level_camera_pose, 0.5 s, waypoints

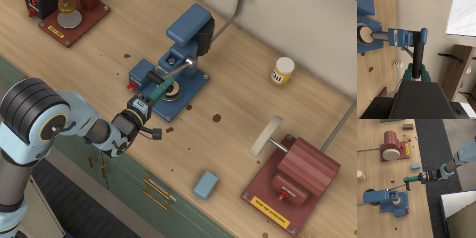R 47 1152 703, 62 11 78, 7 -99 8, 20. Camera 2298, 6 89 46, 100 -6 0
R512788426562511578507401508020

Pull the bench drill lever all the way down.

R511791425562505578503400504001
